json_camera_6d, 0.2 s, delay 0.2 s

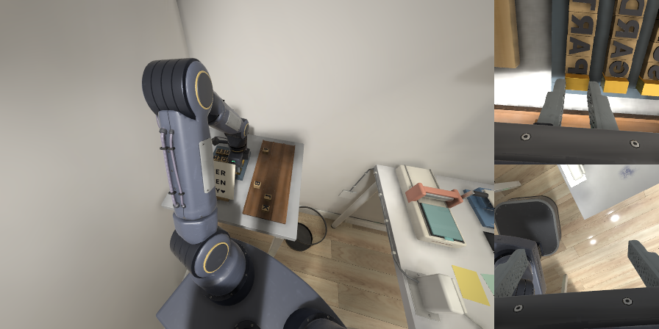R 530 200 159, 0 62 79, 81 46 -36, 110. L -36 11 786, 0 62 79, 25 -76 60, 23. Base. Head 36 52. Camera 1483, 0 -62 -79
{"right": {"position": [0.530, 0.200, 0.159], "rotation": [0.589, -0.636, 0.499, 0.808, 0.464, -0.362], "gripper": 0.110}, "left": {"position": [-0.036, 0.011, 0.786], "rotation": [-0.969, -0.194, 0.155, 0.249, -0.764, 0.596], "gripper": 0.023}, "base": [0.000, 0.000, 0.000], "head": [0.630, 0.907]}

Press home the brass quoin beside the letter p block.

{"right": {"position": [0.530, 0.200, 0.159], "rotation": [0.589, -0.637, 0.498, 0.808, 0.464, -0.362], "gripper": 0.110}, "left": {"position": [-0.035, 0.012, 0.787], "rotation": [-0.968, -0.194, 0.156, 0.249, -0.764, 0.595], "gripper": 0.007}, "base": [0.000, 0.000, 0.000], "head": [0.628, 0.907]}
